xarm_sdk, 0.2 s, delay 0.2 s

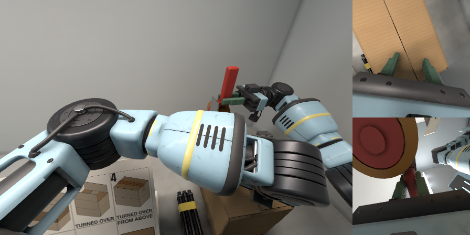R 608 -161 1148, -16 99 0, -99 -16 -3, 22. L 387 -201 1003, 40 -20 -89, -45 -89 0, 56. Base. Head 0 34. Camera 189 0 1359, 83 0 -56, 0 -100 0
right.set_servo_cartesian([608.1, -161.5, 1147.9, -87.0, 88.4, 12.3])
right.set_gripper_position(169)
left.set_servo_cartesian([387.2, -200.7, 1003.4, 179.9, -26.7, -26.8])
left.set_gripper_position(430)
base.move(0.0, 0.0, 0.0)
head.move(-0.1, 34.3)

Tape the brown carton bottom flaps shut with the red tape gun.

right.set_servo_cartesian([607.1, -161.4, 1156.9, -24.8, 89.7, 74.7])
right.set_gripper_position(4)
left.set_servo_cartesian([387.4, -200.5, 997.4, 180.0, -26.3, -26.8])
left.set_gripper_position(435)
head.move(-0.1, 34.4)
